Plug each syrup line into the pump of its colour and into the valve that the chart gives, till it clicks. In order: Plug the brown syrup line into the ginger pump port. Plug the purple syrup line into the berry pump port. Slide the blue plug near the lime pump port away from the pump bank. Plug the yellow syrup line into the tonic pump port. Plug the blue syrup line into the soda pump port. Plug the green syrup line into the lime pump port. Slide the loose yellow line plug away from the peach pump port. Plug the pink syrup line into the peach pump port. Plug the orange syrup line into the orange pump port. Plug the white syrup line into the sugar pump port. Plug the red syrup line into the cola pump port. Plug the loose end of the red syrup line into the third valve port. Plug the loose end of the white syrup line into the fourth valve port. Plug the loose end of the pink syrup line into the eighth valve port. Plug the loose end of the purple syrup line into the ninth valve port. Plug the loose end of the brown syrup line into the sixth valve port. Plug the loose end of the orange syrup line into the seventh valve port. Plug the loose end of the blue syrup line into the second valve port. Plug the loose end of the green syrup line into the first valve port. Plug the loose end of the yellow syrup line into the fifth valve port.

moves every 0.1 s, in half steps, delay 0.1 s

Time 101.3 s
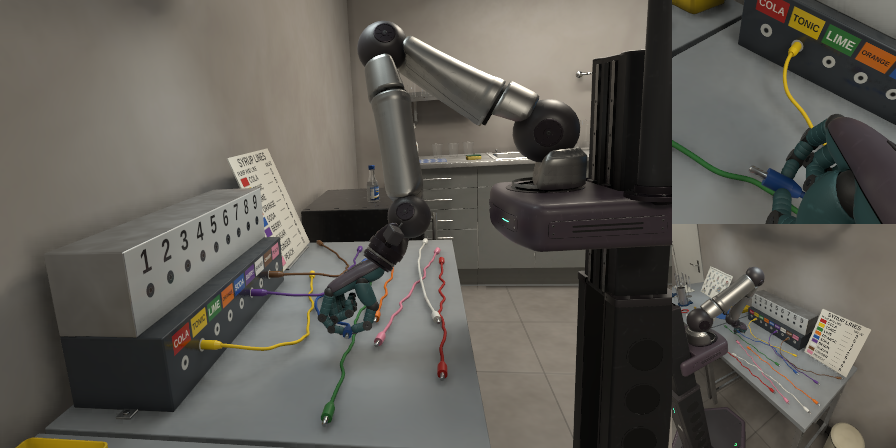C513 R497596450494595470401499515003t517534606i518558608m506545562r490542556l478541551e524472507

R509480544496544502500
R503480545494544501500
R499480545496544502500
R496482545497544501500
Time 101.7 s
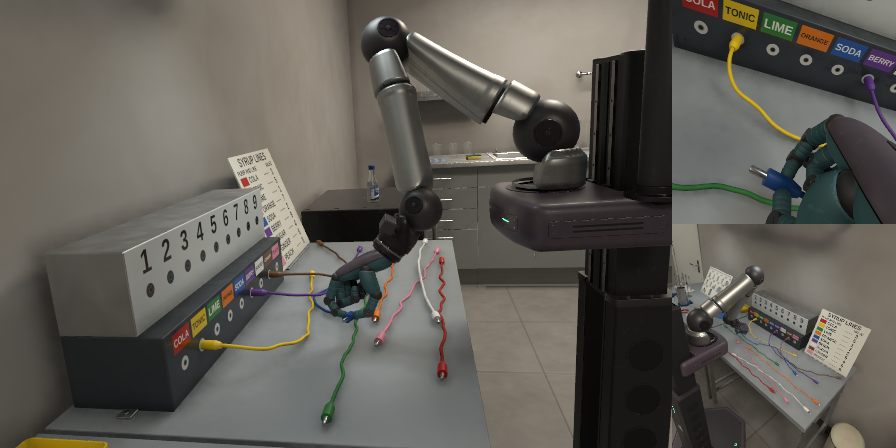C513 R498593459485594470409499542003t518534606i518558608m506545562r490542556l478541551e526470508

R494486542497544501500e505496503
R488488540496544502500
R483492537498544503500
R478494536498544503500
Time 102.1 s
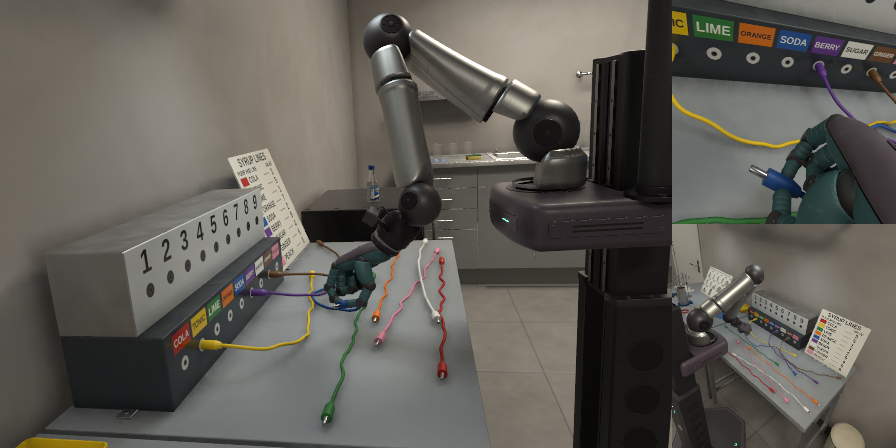C513 R496590466476593474425499566003t518534606i518558608m506545562r490542556l478541551e527468509

R475496534498544503500
R471498533498544503500
R467500531498546503500
R462504528498544503500
